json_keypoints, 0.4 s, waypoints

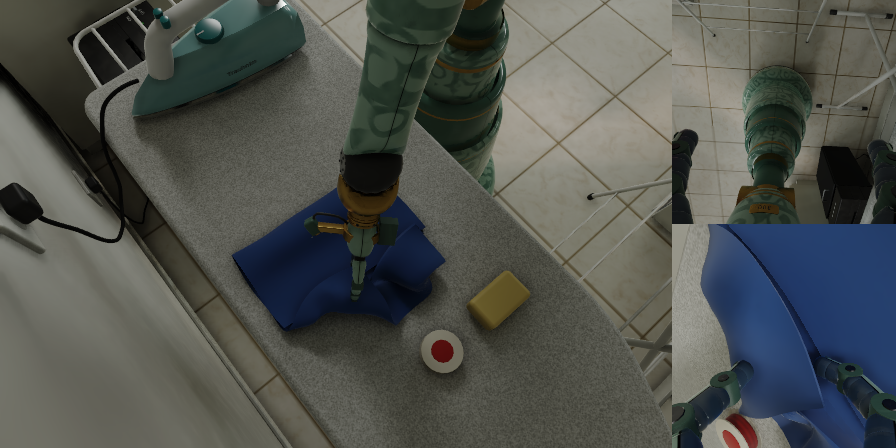R 280 -530 907, 39 -41 -82, -62 54 -57, 30, tips 0 -21 96, 0 20 97. L 357 -25 1144, 0 0 -100, 0 -100 0, 83, tips 0 50 96, 0 -49 97. Camera 383 -651 1533, -27 23 -94, 63 77 1
{"right": {"points": [233.0, -480.8, 1005.7, 295.3, -543.9, 921.1, 264.1, -516.8, 892.8], "thumb": [0.0, -20.9, 96.3], "index": [0.0, 20.1, 96.7]}, "left": {"points": [357.3, -25.5, 1263.5, 357.1, -76.8, 1143.4, 357.0, 26.4, 1143.7], "thumb": [0.0, 49.7, 96.4], "index": [0.0, -49.3, 96.7]}}

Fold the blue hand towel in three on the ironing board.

{"right": {"points": [232.6, -480.1, 1010.5, 290.4, -539.4, 921.8, 268.1, -520.1, 901.6], "thumb": [0.0, -12.5, 96.3], "index": [0.0, 12.2, 96.7]}, "left": {"points": [357.4, -25.7, 1263.5, 357.1, -76.9, 1143.3, 357.1, 26.3, 1143.7]}}
